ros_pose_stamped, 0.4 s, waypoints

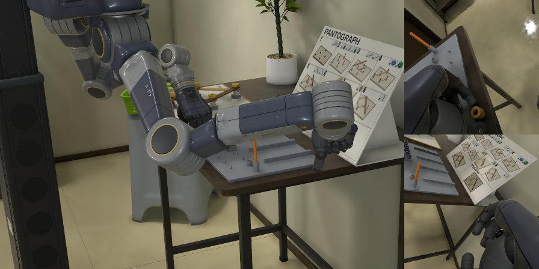R 360 -523 133, 6 30 -95, 70 67 26, 16, tips 18 25 107, 17 69 107, 6 43 74, -10 40 66, -22 39 60. L 319 2 27, 0 0 -100, 2 100 0, 16, tips 15 -25 124, 15 -68 125, 6 -43 74, -10 -40 66, -22 -39 60. Base. Camera -366 -1539 629, 40 86 -33, 90 -44 -6
right_pose: {position: {x: 0.3595, y: -0.5226, z: 0.1333}, orientation: {x: -0.378, y: -0.912, z: -0.153, w: 0.030}}
right_gripper: {position: 0.0158}
right_thumb: {thumb_x: 0.0176, thumb_y: 0.0250, thumb_z: 0.1067}
right_index: {index_x: 0.0175, index_y: 0.0685, index_z: 0.1074}
right_middle: {middle_x: 0.0057, middle_y: 0.0432, middle_z: 0.0743}
right_ring: {ring_x: -0.0098, ring_y: 0.0397, ring_z: 0.0655}
right_little: {little_x: -0.0216, little_y: 0.0386, little_z: 0.0600}
left_pose: {position: {x: 0.3193, y: 0.0024, z: 0.0274}, orientation: {x: 0.010, y: 1.000, z: 0.001, w: 0.000}}
left_gripper: {position: 0.0161}
left_thumb: {thumb_x: 0.0147, thumb_y: -0.0246, thumb_z: 0.1240}
left_index: {index_x: 0.0150, index_y: -0.0679, index_z: 0.1249}
left_middle: {middle_x: 0.0063, middle_y: -0.0435, middle_z: 0.0743}
left_ring: {ring_x: -0.0098, ring_y: -0.0401, ring_z: 0.0660}
left_little: {little_x: -0.0216, little_y: -0.0389, little_z: 0.0598}
base: {forward: 0.0000, left: 0.0000, turn_left: 0.000}

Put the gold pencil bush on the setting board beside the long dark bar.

right_gripper: {position: 0.0162}
right_thumb: {thumb_x: 0.0176, thumb_y: 0.0249, thumb_z: 0.1067}
right_index: {index_x: 0.0173, index_y: 0.0683, index_z: 0.1082}
right_middle: {middle_x: 0.0057, middle_y: 0.0432, middle_z: 0.0744}
right_ring: {ring_x: -0.0099, ring_y: 0.0397, ring_z: 0.0649}
right_little: {little_x: -0.0212, little_y: 0.0393, little_z: 0.0596}
left_pose: {position: {x: 0.3191, y: 0.0023, z: 0.0231}, orientation: {x: 0.010, y: 1.000, z: 0.000, w: 0.000}}
left_gripper: {position: 0.0132}
left_thumb: {thumb_x: 0.0147, thumb_y: -0.0286, thumb_z: 0.1240}
left_index: {index_x: 0.0150, index_y: -0.0649, index_z: 0.1249}
left_middle: {middle_x: 0.0063, middle_y: -0.0434, middle_z: 0.0743}
left_ring: {ring_x: -0.0099, ring_y: -0.0406, ring_z: 0.0656}
left_little: {little_x: -0.0214, little_y: -0.0389, little_z: 0.0599}
base: {forward: -0.0001, left: 0.0001, turn_left: 0.000}
